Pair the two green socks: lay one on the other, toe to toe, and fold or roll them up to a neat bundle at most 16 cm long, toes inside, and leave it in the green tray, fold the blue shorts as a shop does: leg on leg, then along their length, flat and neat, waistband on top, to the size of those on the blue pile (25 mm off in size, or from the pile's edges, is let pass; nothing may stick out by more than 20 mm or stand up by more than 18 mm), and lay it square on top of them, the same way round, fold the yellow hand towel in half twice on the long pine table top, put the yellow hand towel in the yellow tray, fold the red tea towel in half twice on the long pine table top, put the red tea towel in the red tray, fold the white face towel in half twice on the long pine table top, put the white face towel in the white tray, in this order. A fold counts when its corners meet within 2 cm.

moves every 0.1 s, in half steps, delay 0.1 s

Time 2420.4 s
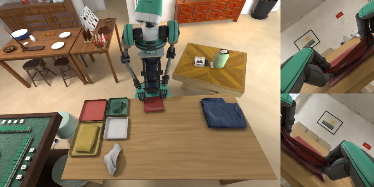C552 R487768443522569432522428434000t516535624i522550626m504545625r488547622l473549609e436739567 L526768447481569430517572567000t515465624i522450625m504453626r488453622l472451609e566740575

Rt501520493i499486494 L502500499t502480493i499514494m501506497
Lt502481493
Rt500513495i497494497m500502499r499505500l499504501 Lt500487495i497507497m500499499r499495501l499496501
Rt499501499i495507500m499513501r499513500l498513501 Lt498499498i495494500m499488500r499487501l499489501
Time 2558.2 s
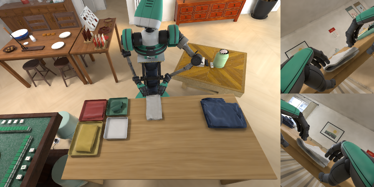C552 R491774464533562429526421444045t515517624i521577625m504576625r488577621l472579609e440729582 L523773463464562430528579555045t515483625i521424625m504423625r487423622l472421609e612708504

R511504479 L490494478
R511502477 L491496476
R512500474 L490498474
R510498471 L490498472
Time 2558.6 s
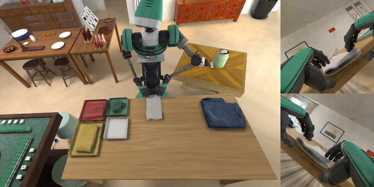C552 R493775460534561429526421444045t515517624i521577625m504576625r488577621l472579609e442732578 L522772459464562430528579555045t515483625i521424625m504423625r487423622l472421609e611708503

R509500473 L490498472e487500483
R506496481 L492498479
R504494488 L497496491
R501486497 L499492498
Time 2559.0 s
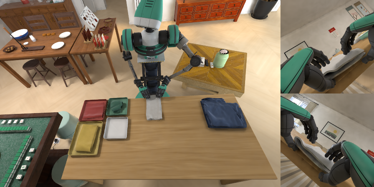C552 R495775454534561429526421444045t515517624i521577625m504576625r488577621l472579609e443735574 L519772453464562430528579555045t515483625i521424625m504423625r487423622l472421609e609708500

R501482502 L501490502
R501484502
R500490500 L500496500
R500494500
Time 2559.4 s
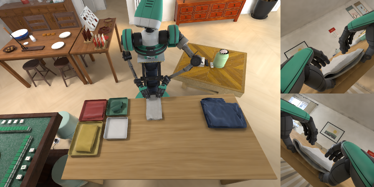C552 R496772454534561429526421444045t515517624i521577625m504576625r488577621l472579609e442734574 L519771453464562430528579555045t515483625i521424625m504423625r487423622l472421609e609707500

L500498500
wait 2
Rt500503500i500498500m500497500r500497500l500497500 Lt500496500i500503500m500503500r500503500l500504500
Rt500505500i500495500m500495500r500495500l500495500 Lt500494500i500505500m500505500r500505500l500506500
Rl500495500 Lm500505500r500505500l500506500
